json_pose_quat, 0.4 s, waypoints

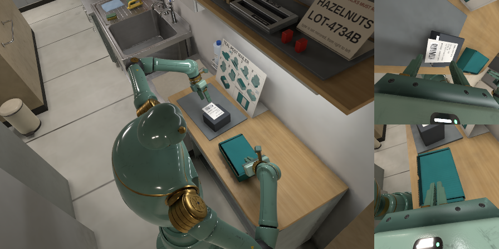R 399 -16 126, -1 77 -64, 100 3 3, 4. L 369 427 150, 18 -39 -90, 24 -87 42, 68. Base. Camera 71 -570 1212, 10 63 -77, 93 -34 -16
{"right": {"position": [0.399, -0.016, 0.126], "rotation": [0.293, -0.625, -0.657, -0.304], "gripper": 0.004}, "left": {"position": [0.369, 0.427, 0.150], "rotation": [0.209, 0.966, 0.139, 0.062], "gripper": 0.068}, "base": [0.000, 0.000, 0.000]}

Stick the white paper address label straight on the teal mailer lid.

{"right": {"gripper": 0.007}, "left": {"position": [0.379, 0.401, 0.087], "rotation": [0.208, 0.966, 0.143, 0.063]}}
